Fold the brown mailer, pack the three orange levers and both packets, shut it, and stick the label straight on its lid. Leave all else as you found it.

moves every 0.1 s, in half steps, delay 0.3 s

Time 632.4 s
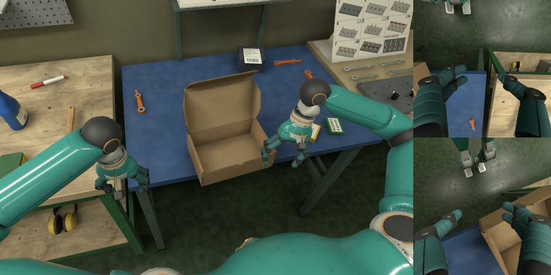C551 R558665359484596478401486509073t500454645i512544646m488545647e637634358 L450658331498600505403499477056t500537645i512464646m488465646e403611273

R417554477535466494500e396510534
R416554491527474498500e401524524
R435538513517484501500
R460522532507492500500
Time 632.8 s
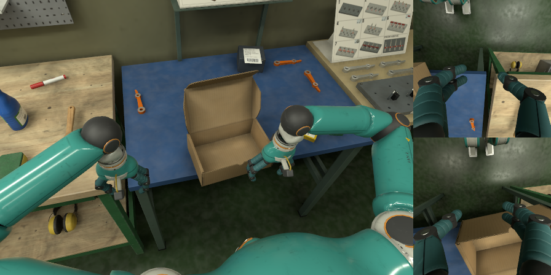C551 R546673352491600503403492478073t500454645i512544646m488545647e622633365 L450658331498600505403499477056t500537645i512464646m488465646e403611273

R477508550
R481504564
R479500570502500501500
R478500571 L499502502498500499500
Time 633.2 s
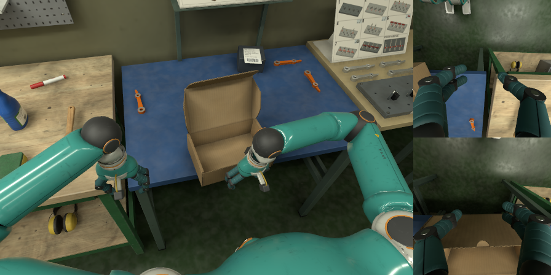C551 R531682355492599515407498464073t500454645i512544646m488545647e606637369 L450658331498600505403499477056t500537645i512464646m488465646e403611273

R479500570
R480498568500500500500 L500500500
R479498570
R480500568
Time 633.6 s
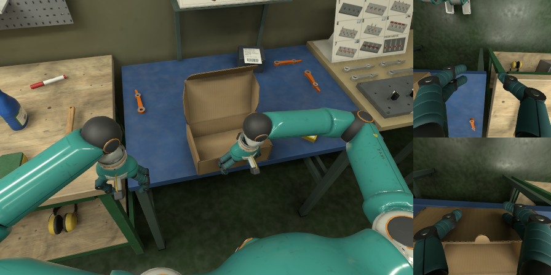C551 R527682368491598515407498464073t500454645i512544646m488545647e606637369 L450658332498600505403500477056t500537645i512464646m488465646e403611273

R481500564
R485500556
R486500547
R493496532
